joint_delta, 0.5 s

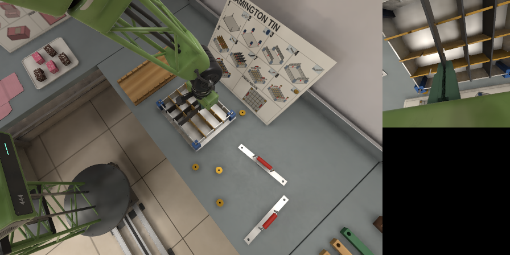R joints 8 50 102 0 29 -14, 871 -118 925, 0 0 -100, -11 99 0, 2. Torso joints 755. Base. Camera 707 -361 1556, 12 30 -95, 83 -56 -7

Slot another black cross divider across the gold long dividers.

R500509502500490500498 B500500500
